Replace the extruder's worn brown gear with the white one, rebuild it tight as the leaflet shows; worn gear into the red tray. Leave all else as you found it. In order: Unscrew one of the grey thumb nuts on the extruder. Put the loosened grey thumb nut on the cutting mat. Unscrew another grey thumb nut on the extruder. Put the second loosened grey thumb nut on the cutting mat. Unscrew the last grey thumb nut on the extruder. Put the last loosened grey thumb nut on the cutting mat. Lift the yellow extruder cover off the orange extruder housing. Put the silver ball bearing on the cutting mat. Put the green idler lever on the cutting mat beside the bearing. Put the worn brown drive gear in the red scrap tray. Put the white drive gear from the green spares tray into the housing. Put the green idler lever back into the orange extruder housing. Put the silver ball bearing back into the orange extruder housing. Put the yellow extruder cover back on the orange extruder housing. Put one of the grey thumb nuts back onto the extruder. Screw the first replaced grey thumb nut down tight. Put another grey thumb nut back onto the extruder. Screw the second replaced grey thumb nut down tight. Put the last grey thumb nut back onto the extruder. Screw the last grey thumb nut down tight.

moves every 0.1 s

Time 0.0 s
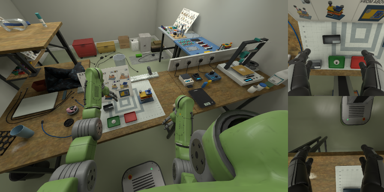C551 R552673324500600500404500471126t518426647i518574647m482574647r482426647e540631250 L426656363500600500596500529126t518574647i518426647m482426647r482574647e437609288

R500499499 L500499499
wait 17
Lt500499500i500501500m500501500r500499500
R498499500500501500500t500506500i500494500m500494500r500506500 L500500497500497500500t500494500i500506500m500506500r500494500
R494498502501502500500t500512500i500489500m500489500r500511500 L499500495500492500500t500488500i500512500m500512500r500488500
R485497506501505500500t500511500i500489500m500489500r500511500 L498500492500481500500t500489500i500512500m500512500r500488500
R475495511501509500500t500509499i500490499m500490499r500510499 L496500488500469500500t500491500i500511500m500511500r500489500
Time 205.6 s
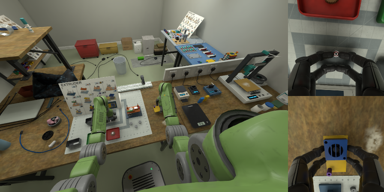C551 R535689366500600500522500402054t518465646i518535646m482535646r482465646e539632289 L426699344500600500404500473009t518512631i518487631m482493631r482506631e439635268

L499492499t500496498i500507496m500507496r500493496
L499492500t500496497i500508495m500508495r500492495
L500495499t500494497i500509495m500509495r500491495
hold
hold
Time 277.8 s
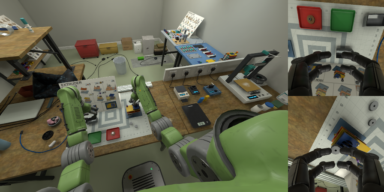C551 R482672371489599511425499434018t518483630i518516631m482510628r482489629e521629297 L401664334503600501404504473022t518519631i518481631m482481631r482519631e429623266

R507501503501561500500t500503499m500501500r500499500
R509501502501562500500t500505499i500492497m500497499r500503499
R509501500500562500500t500507497i500489495m500494497r500506497
R509501498500562500500t500507497i500488494m500494497r500507497
R509501496500562500500r500504498
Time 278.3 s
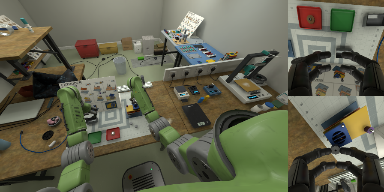C551 R486672372506599515408500538018t518483630i518516631m482507627r482492627e519630297 L401665334503600501404504473022t518519631i518481631m482481631r482519631e429623266

R508501494501561499500t500506497i500489495m500499500r500501500
R507501493501561499500t500505498i500491496m500501501r500499501
R505501492500562499500t500504498i500492496m500502501r500498501
R504501491500558500500t500503499i500494497m500503501r500497501
R502501494500538500500i500495498m500504502r500496502
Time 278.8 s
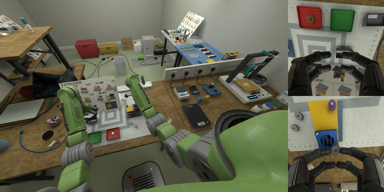C551 R489672369516599502492499600018t518483630i518516631m482508628r482491628e516627302 L401665334503600501404504473022t518519631i518481631m482481631r482519631e430623265

Rt501502500
R502501498500503499500r500498501
Rt500504498i500492496m500498499r500501499
Rt500505498i500491495m500497498r500503498
Rt500506498i500489495m500496498r500504498
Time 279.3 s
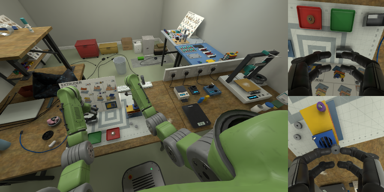C551 R489672368517599500506499600019t518482630i518517631m482509628r482489628e515627302 L401665334504600501404504473022t518519631i518481631m482481631r482519631e430623265

Rt500507497i500488494m500496498r500504498
hold
R501501499500500500500t500506498i500489495m500499500r500501500
R501501498500504500500t500505498i500490495m500501500r500499500
R501501497500508499500i500491496m500502501r500498501
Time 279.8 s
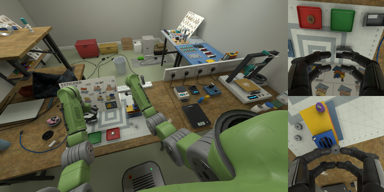C551 R489672368516599499510499599018t518483631i518517631m482507627r482492627e515627302 L401664334503600501404504473022t518519631i518481631m482481631r482519631e429623265

R501501497499510499500t500504499i500492496m500503501r500498501
R501501497499509500500t500503499i500493496r500497501
R501501498500506500500i500493497m500502501r500498501
hold
Rt500505498i500491495m500499499r500502499
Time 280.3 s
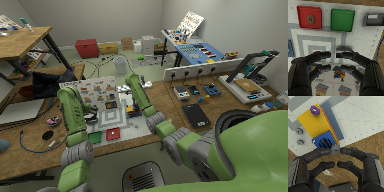C551 R489672367516599497521500598019t518482630i518517631m482510628r482489628e515627303 L401664334503600501404504473022t518519631i518481631m482481631r482519631e429623265

Rt500506498i500488494m500496498r500504498
hold
hold
R501499499500500500500 L501498499
hold
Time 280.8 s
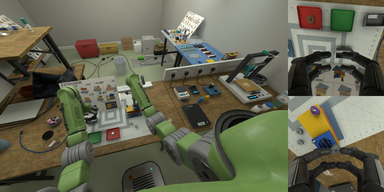C551 R489672367516599497521500598019t518482631i518517631m482507627r482492627e515627303 L401664334503600501404504473022t518519631i518481631m482481631r482519631e429623265

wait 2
Rt500504498i500493496
R501500499500499499500t500501500i500499500m500499500r500501500
R502500499500500499500t500499500i500501500m500501500r500499500
Rt500498500i500502500m500502500r500498500 L500499499
Rt500497500i500503500m500503500r500497500
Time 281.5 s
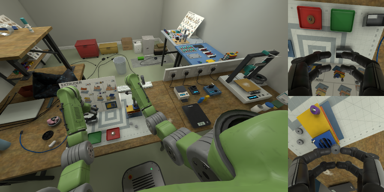C551 R489672367517599497521500598020t518482631i518518631m482507627r482492627e515626303 L401664334504600501404504473022t518519631i518481631m482481631r482519631e430623265

R501499499t500496500i500503500m500503500r500497500
Rt500494500i500507500m500512502r500489502
Rt500497500i500504500m500512503r500489503
Rm500511503r500490503
hold
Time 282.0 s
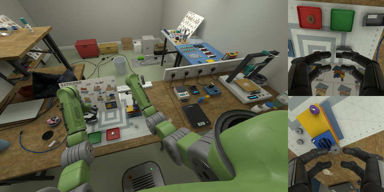C551 R489672367517599497521500598032t518476631i518523631m482520629r482480630e515626303 L401664334503600501404504473022t518519631i518481631m482481631r482519631e429623265

Ri500500499r500497501
hold
R501500499
R501501498
Rm500501500
hold
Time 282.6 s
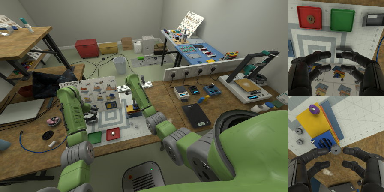C551 R489672367517599497521500598031t518476631i518523630m482523630r482477630e515627303 L401664334504600501404504473022t518519631i518481631m482481631r482519631e429623265

hold
R500494499
R500489499
R501483499500499500500
R501481497500497500500
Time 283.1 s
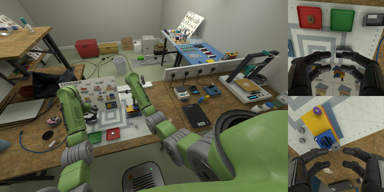C551 R489667367517599497520500598031t518476631i518523630m482523630r482477631e515625303 L401664334504600501404504473022t518519631i518481631m482481631r482519631e430623265

R499484494500489500500
R496492489500480500500e500493490
R493497484500468500500e501496482
R490499480500458499500
R487499477500451499500
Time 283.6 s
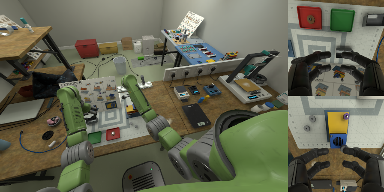C551 R485664360516598507467499594031t518476631i518523630m482523630r482477631e516623295 L401664334504600501404504473022t518519631i518481631m482481631r482519631e429623265

R485499475500448499500
R484500474500447499500
R483500473500447499500
R483500471500447500500
R482500471500449500500
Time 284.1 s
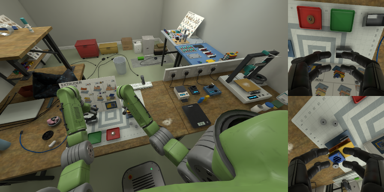C551 R475664347504598518404500526031t518476631i518523630m482523630r482477631e520628281 L401664334504600501404504473022t518519631i518481631m482481631r482519631e429623265

R484500474500456500500
R488502478500464500500
R492509485500476500500
R496518492500487500500
R499530496
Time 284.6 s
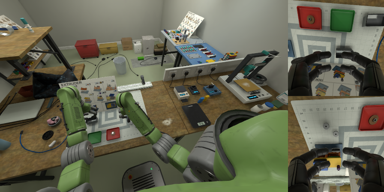C551 R470670339496598519402500478031t518476631i518523630m482523630r482477631e523631275 L401664334504600501404504473022t518519631i518481631m482481631r482519631e429623266

R501539498
R501541499
R501536499500500501500
R501524499
R501512499
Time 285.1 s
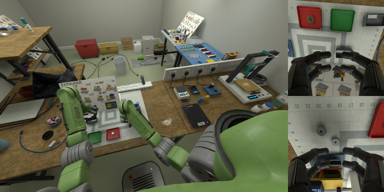C551 R470687339496598518402500478031t518476631i518523630m482523630r482477631e525638272 L401664334503600501404504473022t518519631i518481631m482481631r482519631e429623265

R501504500
hold
hold
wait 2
R501501499
R501504499
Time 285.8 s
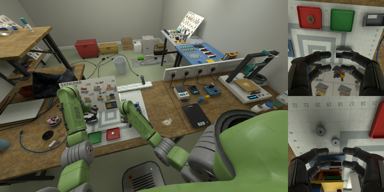C551 R470688339495598518402500478031t518476631i518523630m482523630r482477631e525638272 L401664334504600501404504473022t518519631i518481631m482481631r482519631e429623266

R501510499
R501515499
R501518498
R501516499500500500500
R501511499
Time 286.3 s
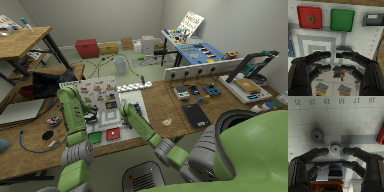C551 R470696339496598518402500478031t518476631i518523630m482523630r482477631e526640271 L401664334504600501404504473022t518519631i518481631m482481631r482519631e429623266

R501506499
R501503499
hold
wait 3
Rt500506500i500495500m500495500r500505500
hold
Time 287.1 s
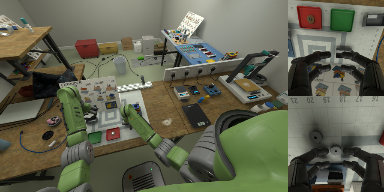C551 R470698339496598518402500478029t518478631i518523630m482522630r482478631e526640271 L401664334504600501404504473022t518519631i518481631m482481631r482519631e429623266

Ri500495500r500505500
Rt500503500i500495500m500495500r500505500
Rt500497500i500501500m500495500r500505500
Ri500501500r500505500
Rm500495500r500505500
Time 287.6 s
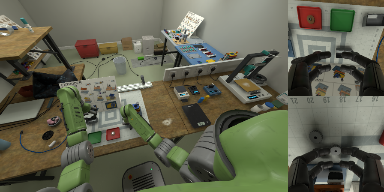C551 R470698339496598518402500478024t518480631i518520631m482515630r482486631e526640271 L401664334504600501404504473022t518519631i518481631m482481631r482519631e429623266

Rm500495500r500505500
Rm500495500r500505500
Rm500495500r500505500
Rm500495500r500505500
Rm500495500r500504500
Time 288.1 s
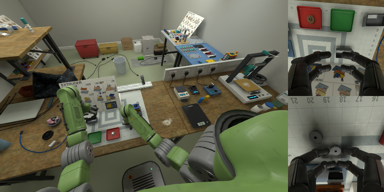C551 R470698339496598518402500478025t518479631i518520631m482508630r482493631e526640271 L401664334504600501404504473022t518519631i518481631m482481631r482519631e429623266

Rt500505499i500497499m500498499r500502499
Rt500508498i500492497m500495496r500506496
Rt500507500i500495500m500497499r500502499
Rt500502499i500498499m500497499r500503498
R501496499t500504498i500494497m500494497r500506497
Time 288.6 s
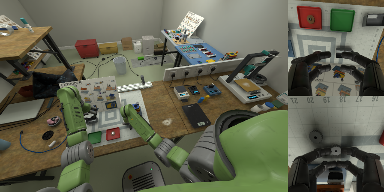C551 R470697339496598518402500478020t518483631i518519631m482507631r482494631e526640271 L401664334504600501404504473022t518519631i518481631m482481631r482519631e429623266

R501494499t500507496i500489494m500490494r500510494
R500492499r500511493
R500493499t500508496i500488495m500489494r500511493
R501495499
hold
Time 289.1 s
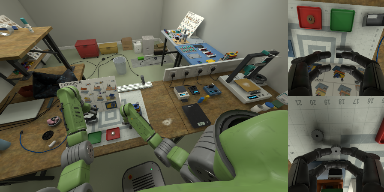C551 R470695339496598518402500478018t518484630i518518630m482506630r482495630e526640271 L401664334504600501404504473022t518519631i518481631m482481631r482519631e429623266

R501499500
hold
hold
hold
R501496499
R501491499
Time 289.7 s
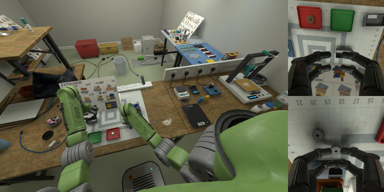C551 R470694339496598518402500478018t518484630i518518630m482506630r482495630e526640271 L401664334504600501404504473022t518519631i518481631m482481631r482519631e429623266

R501478499
R500465499
R501453499
R501447499
R501450500500499499500
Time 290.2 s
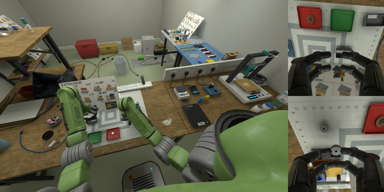C551 R470675339495598519402499478018t518484630i518518630m482506630r482495630e524635273 L401664334504600501404504473022t518519631i518481631m482481631r482519631e429623266

R500460500500497499500
R499475501499490499500
R499487503499480500500
R499496504500466500500
R499500505500455500500e503492505
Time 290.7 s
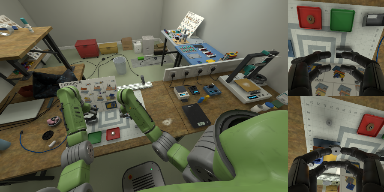C551 R469663340491598516413500451018t518484630i518518630m482506630r482495630e523630276 L401664334504600501404504473022t518519631i518481631m482481631r482519631e430623266

R498502505500448500500
R499502505500445500500
R501502504501443500500
R502502503501443501500
R503502503500443501500 L501499499
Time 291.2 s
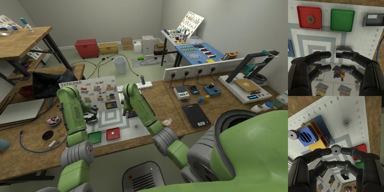C551 R468665342481598501494500400018t518484630i518518630m482506630r482495630e523624281 L401664334503600501404504473022t518519631i518481631m482481631r482519631e429623265

R505502503500443500500
R507502503500443500500
R509502504501444500500
R510501505501443500500
R510502506500443500500
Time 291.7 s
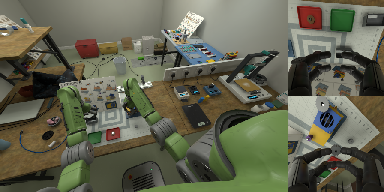C551 R472666344490598484582500443018t518484630i518518630m482506630r482495630e520614289 L401664334503600501404504473022t518519631i518481631m482481631r482519631e429623265

R511502507500443500500
R512502509500443501500
R512501510500444501500
R512501512501446500500e492491509
R510501510501452500500e494497506
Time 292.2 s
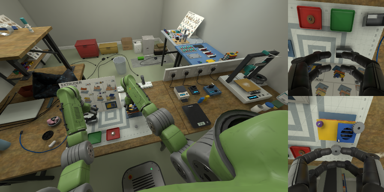C551 R478667349508598482592500540018t518484630i518518630m482506630r482495630e516605295 L401664334503600501404504473022t518519631i518481631m482481631r482519631e430623265

R508501509500461500500e495498504
R505500506500475500500e497497503
R503501503501488500500e498501502
R502500500501496500500
Re499505501 Le499499502
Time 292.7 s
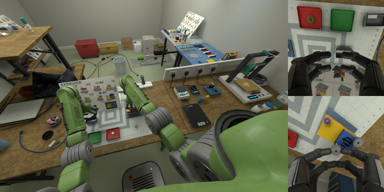C551 R480668353514598487568500573018t518484630i518518630m482506630r482495630e514604296 L401664334504600501404504473022t518519631i518481631m482481631r482519631e430623265

R501499499500499500500
hold
hold
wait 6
R501503499
R502506499
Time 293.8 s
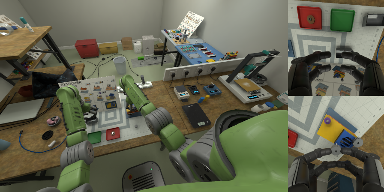C551 R480668353514598487567500574018t518484630i518518630m482506630r482495630e514605296 L401663334504600501404504473022t518519631i518481631m482481631r482519631e430622265

R502508499
R502508499
R502505499
hold
hold
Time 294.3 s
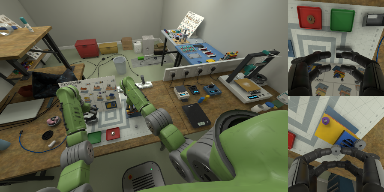C551 R481671353514598487567500574018t518484630i518518630m482506630r482495630e515607296 L401663334504600501404504473022t518519631i518481631m482481631r482519631e430622265

hold
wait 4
R501500500500498500500
R501501500500495500500
R502502500500494500500
R502501500500495500500
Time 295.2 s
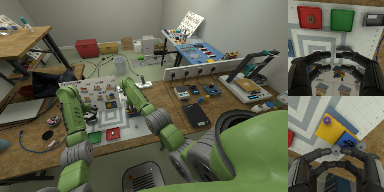C551 R481672353515598488563500577018t518483631i518518630m482506630r482495630e514607296 L401663334504600501404504473022t518519631i518481631m482481631r482519631e430622265

R501500500500497500500
R501501500
Ri499489495
hold
hold
hold
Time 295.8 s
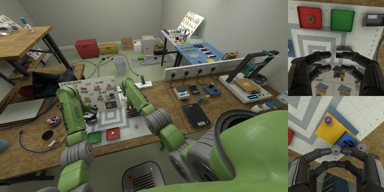C551 R481672353515598488561500579018t518483630i518518630m482506630r482495630e514607297 L401663334504600501404504473022t518519631i518481631m482481631r482519631e429622266

R501500499500506500500
R499500498500516500500
R497500497500534500500
R494500496500551500500
R493500496500560500500
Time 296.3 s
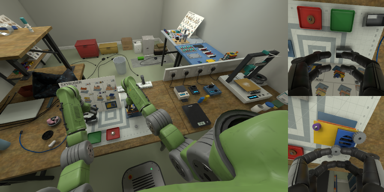C551 R479672352507598482594500535018t518484630i518518630m482506630r482495630e515610297 L401663334504600501404504473022t518519631i518481631m482481631r482519631e429622266

R492500498500562501500
R492500500500562501500
R492500502500563500500i499489496
R493500504500563500500i499489495
R494500505500562500500i499489495
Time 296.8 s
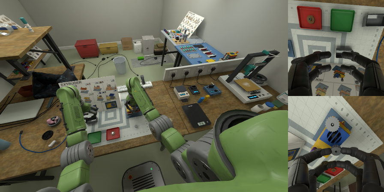C551 R474672353487598487572500430018t518484630i518518631m482506630r482495630e519620295 L401663334504600501404504473022t518519631i518481631m482481631r482519631e429622266

R496500506500561501500
R497500507500561501500
R499500508500562501500
R501500508500562501500i499489495
R503500507500561500500i499489495
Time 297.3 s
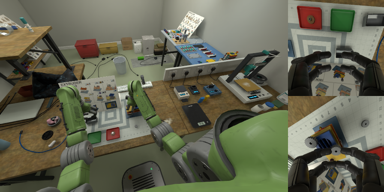C551 R472672358482598506469500405018t518484630i518518630m482506630r482495630e521630290 L401663334503600501404504473022t518519631i518481631m482481631r482519631e429622265

R505500506500561500500i499489495
R506500505500562500500i499489495
R507500504500562501500i499489495
R509500502500561501500i499489496
R509500500500561500500i499489496
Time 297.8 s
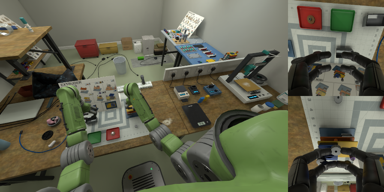C551 R476672361497598519401500485018t518484630i518518631m482506630r482495630e520633288 L401663334503600501404504473022t518519631i518481631m482481631r482519631e429622265

R509500499500562500500i499489495
R509500497500562500500i499489495
R508500495500562500500i499489495
R507500493500561500500i499489495
R505500492500562500500i499489495
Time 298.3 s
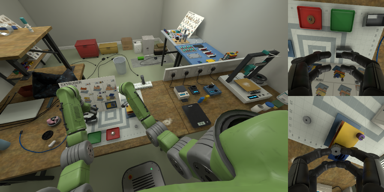C551 R481672359515598511443499582018t518483630i518517630m482506630r482495630e516632291 L401663334503600501404504473022t518519631i518481631m482481631r482519631e429622265

R504500491499562500500i499489495
R502499490499561500500i499490496
R500499491500557500500i498490496
R500499494500537500500i498489495
R500499497500515500500i498490496
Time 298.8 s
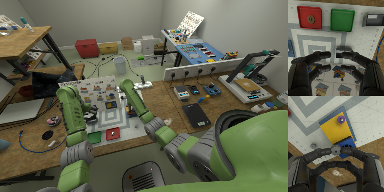C551 R482672355518598495528500596018t518483630i518517630m482506630r482495630e513629296 L401663334503600501404504473022t518519631i518481631m482481631r482519631e429622265

Ri498490496
Ri498490496
R501499500499498500500t500506497i499492496m500492495r500509495
R501499500500493500500t500502499i500497499m500497499r500503499
R501498501500489500500t500499500i500501500m500501500r500499500
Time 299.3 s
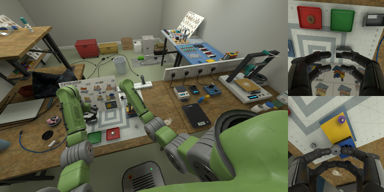C551 R482672355519598496522500597020t518483631i518518631m482506631r482494631e513628296 L401663334504600501404504473022t518519631i518481631m482481631r482519631e429622265

R501497500500492500500t500499500i500501500
R501496500500496500500t500498500i500502500m500502500r500498500
R501496499t500498499i500502499m500502499r500498499
R501496500500495501500t500495500i500505500m500507500r500493500
R501497502500475501500t500494500i500506500m500514500r500486500
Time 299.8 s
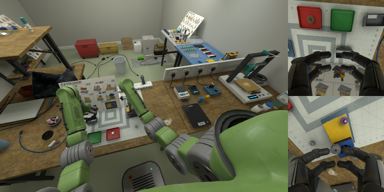C551 R482671356518598498510500599028t518478631i518522631m482511630r482489631e513628295 L401663334504600501404504473022t518519631i518481631m482481631r482519631e430622265

R500498506500453501500t500497500i500504500
R499499507500441500500t501501500i500501500e504502491
R497499507500439500500i500497500
R495499506500438501500
R494500504499438501500t500501500i500498500
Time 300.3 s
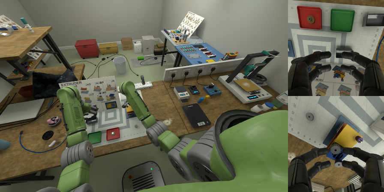C551 R480671360510599514418500557029t519478631i518522631m482522631r482478631e516631291 L401664334504600501404504473022t518519631i518481631m482481631r482519631e430622265

R493500503499439501500
R493499502500439500500
R493500499500439500500
R492499497499439500500
R493500495499439500500
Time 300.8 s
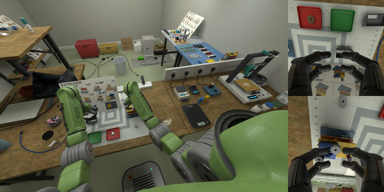C551 R475671360493599514413500451028t519478631i518522631m482522631r482478631e519631289 L401664334504600501404504473022t518519631i518481631m482481631r482519631e429622265

R494499494500439500500
R496500492500439500500
R497500491499438499500
R499499490500438499500
R501499490500438499500
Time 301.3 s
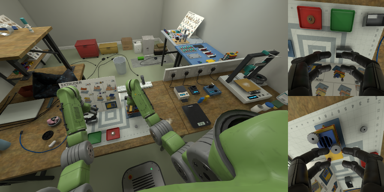C551 R472671356486599499506500400028t519478631i518522631m482522631r482478631e520627291 L401664334504600501404504473022t518519631i518481631m482481631r482519631e429622265

R503499490500439499500
R504499492501439500500
R506499493501438500500
R508499493501438499500
R509499495501438499500
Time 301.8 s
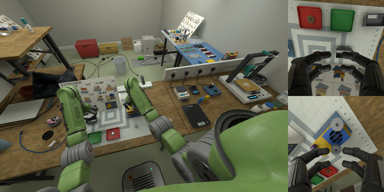C551 R475671352495599489592500461028t519478631i518522631m482522631r482478631e519619293 L401664334504600501404504473022t518519631i518481631m482481631r482519631e429622265

R509500497501439500500e496480503
R509499499501439500500
R509500501501439500500
R509501503501438500500
R508500504501442500500
